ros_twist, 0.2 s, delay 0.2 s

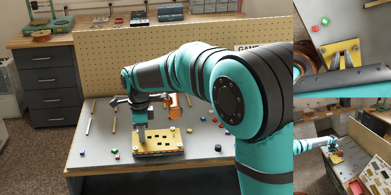R 763 -18 786, 0 0 -100, 92 -38 0, 14. Base. Camera -30 287 1412, 81 -34 -49, -42 -91 -6

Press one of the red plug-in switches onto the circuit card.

twist: {linear: {x: -0.003, y: 0.003, z: -0.021}, angular: {x: 0.00, y: 0.00, z: 0.00}}
gripper: {position: 0.005}
cmd_vel: {linear: {x: 0.000, y: 0.000}, angular: {z: 0.00}}
